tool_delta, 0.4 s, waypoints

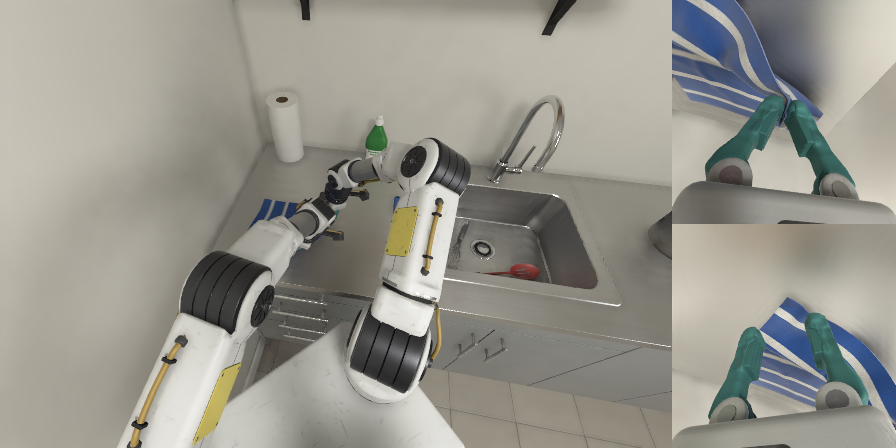R -16 692 602, -17 96 24, 30 28 -91, 35. L -104 665 456, -33 91 25, -31 15 -94, 2. Camera 1659, 0 79 62, 100 0 0

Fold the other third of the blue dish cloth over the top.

R492498507492509468500 L500500500500500500501
